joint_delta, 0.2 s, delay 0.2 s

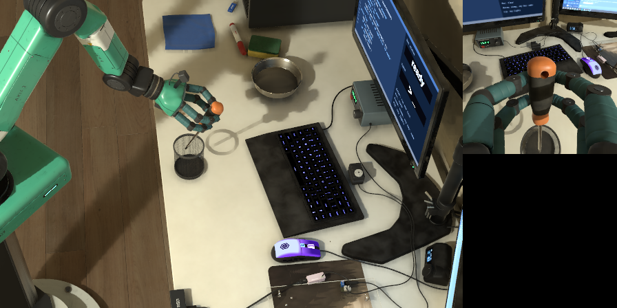R joints -77 37 124 57 -49 69, 338 495 962, 75 44 -50, 52 -85 3, 24, tips 18 -18 146, 18 22 146, -18 20 146, -18 -19 146. Torso joints 780. Camera 1104 -513 2404, -36 51 -78, 80 60 3

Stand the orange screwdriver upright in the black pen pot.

R487598515447431614485t500514494i500479492m500480492r500520492
